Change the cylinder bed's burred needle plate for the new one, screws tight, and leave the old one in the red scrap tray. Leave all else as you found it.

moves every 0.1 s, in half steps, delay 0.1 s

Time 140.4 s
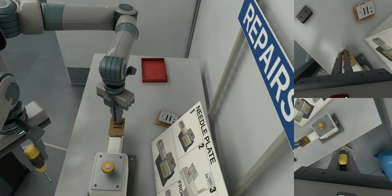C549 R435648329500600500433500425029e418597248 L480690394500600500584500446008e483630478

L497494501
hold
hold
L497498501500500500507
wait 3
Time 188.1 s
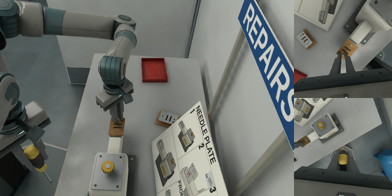C549 R434648329500600500433500425029e418597248 L480690394501600500421501438015e481641476

L497498501501626498500
L497498501501626498500
L497498501500626500500
L499498502502606501500
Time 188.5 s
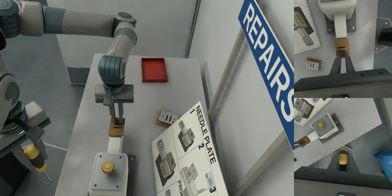C549 R434648329500600500433500425029e418597248 L480690393501600500400501509015e482638477

L500498500500566500500
L498498499500530500500
hold
L497498501
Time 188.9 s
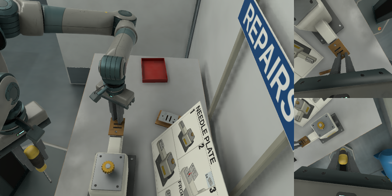C549 R434648329500600500433500425029e418597248 L480690393501600500415501553015e482636477

hold
hold
L499498502500500500494
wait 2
L498498499501500498497
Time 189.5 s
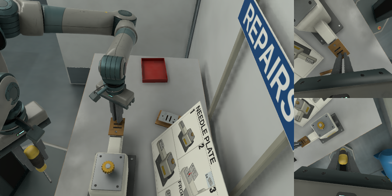C549 R434648329500600500433500425029e418597248 L480690394501600500416501554009e482636478

hold
hold
hold
hold
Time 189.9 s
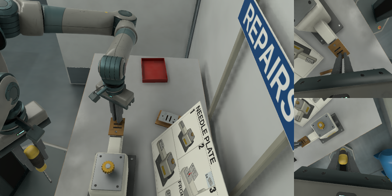C549 R434648329500600500433500425029e418597248 L480690394501600500416501554008e482636477

hold
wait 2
L497498501498480499500
L497498501498442499500
L497498501497406501500
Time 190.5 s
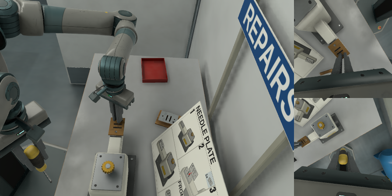C549 R434648329500600500433500425029e418597248 L480690394501600500415501552008e482636477

L497498501497386501500
L497498501500378500500
L498498499500376500500
L498498499500376500500
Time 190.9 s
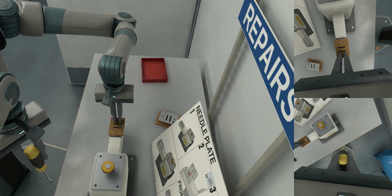C549 R434648329500600500433500425029e418597248 L480690394501600500400501494008e481639477

L498498499498376499500
L497498501498376499500
L497498501498376499500
L497498501498378499500
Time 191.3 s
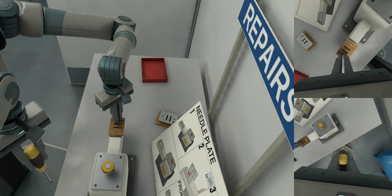C549 R434648329500600500433500425029e418597248 L480690394501600501431501428008e481642476

L497498501497378501500
L497498501497376501500
L497498501497376501500
L497498501500376500500
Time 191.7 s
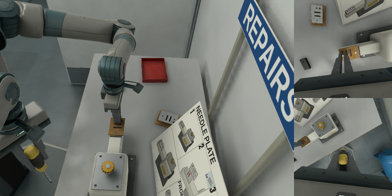C549 R434648329500600500433500425029e418597248 L480690394501600500497500400008e480646475

L497498501500376500500
L497498501500376500500
L497498501498394499500
L497498501498434499500
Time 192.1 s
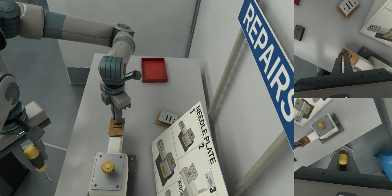C549 R434648329500600500433500425029e418597248 L480690394500600501565500424008e479650473

hold
L499498502500492500500
hold
hold
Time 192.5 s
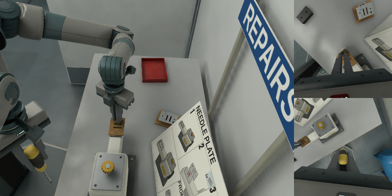C549 R434648329500600500433500425029e418597248 L480690394501600500584500446008e478651473

L497496501e503490502
L497496501500500500497e505484503
hold
hold
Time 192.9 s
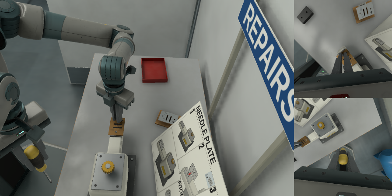C549 R434648329500600500433500425029e418597248 L480689394501600501584500446008e479650473

hold
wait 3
L497496501e503492502
Le505486503
hold
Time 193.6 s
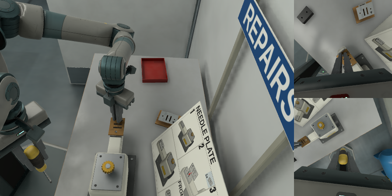C549 R434648329500600500433500425029e418597248 L480689394500600500584500446008e479649473

Le505482503
L498496499
Le505482503
hold
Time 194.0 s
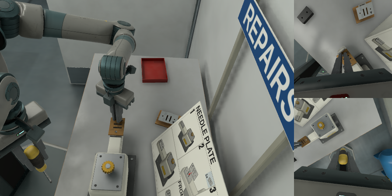C549 R434648329500600500433500425029e418597248 L480689394500600500584500446008e480646474

L500496500e504482508
hold
L499496502
hold
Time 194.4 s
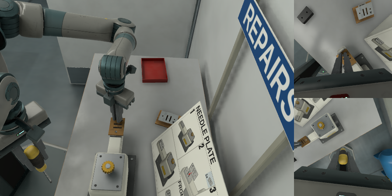C549 R434648329500600500433500425029e418597248 L480689394500600500584500446008e481643475

hold
L497498501
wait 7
L497492501e503488502
L499486502e506478506
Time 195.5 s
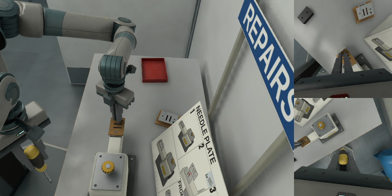C549 R434648329500600500433500425029e418597248 L480689394500600500584500446008e481643475

L499472502e511456505
L496464502e513444506
L498460511500506500500e510434514
L497464522500510500500e504432527
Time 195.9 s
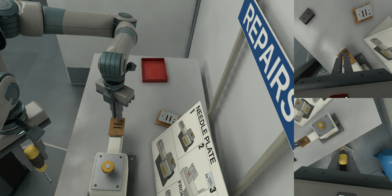C549 R434648329500600500433500425029e418597248 L480685394501600500584500446008e482637476

L495480540500518500500e493444546
L494496556500526500500e482464563
L493506565500530500500
L495510569499532502500
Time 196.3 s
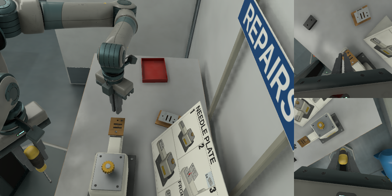C549 R434648329500600500433500425029e418597248 L480681400501600501579500438008e482627483

L496512567499532502500
L499514567500532500500
L498514568500532500500
L497514570500532500500
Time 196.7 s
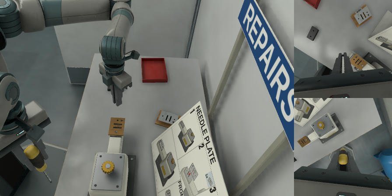C549 R434648329500600500433500425029e418597248 L479684411501600500565499424008e476626495

L497514570502532501500
L498514568502532501500
L495514569502532501500
L494514570500532500500
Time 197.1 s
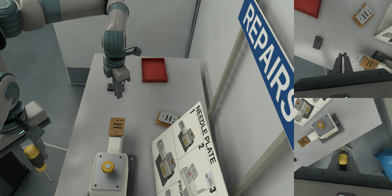C549 R434648329500600500433500425029e418597248 L479686422500600500552500414008e468626507

L494512570500532500500
L496512572501532498500
L495514569501532498500
L494516566500532500500
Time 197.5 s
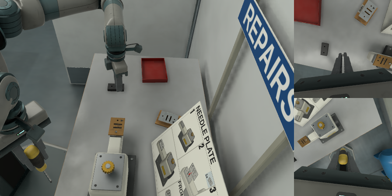C549 R434648329500600500433500425029e418597248 L479689435500600500532500405008e459625518

L493522568500530500500
L494532570500526500500
L496542572500524500500
L497550570500520500500
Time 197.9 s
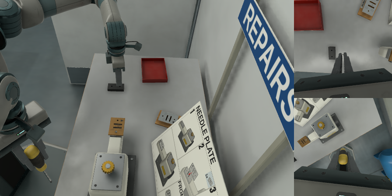C549 R435648329500600500433500425029e418597248 L478693447500600500514500401008e449624527

L497552565501518498500
L496552557501516498500
L495548540
L494544523500506500500
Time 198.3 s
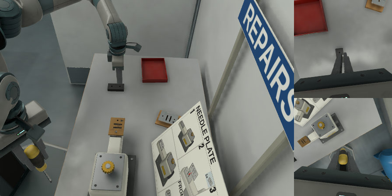C549 R435648329500600500433500425029e418597248 L478702459500600500503500400008e439623534

L495532511
L498520503
hold
L498502499
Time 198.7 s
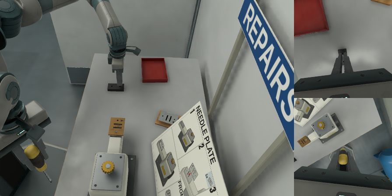C549 R435648329500600500433500425029e418597248 L478709462500600499500499400008e437624535

hold
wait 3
L498496496
hold
hold
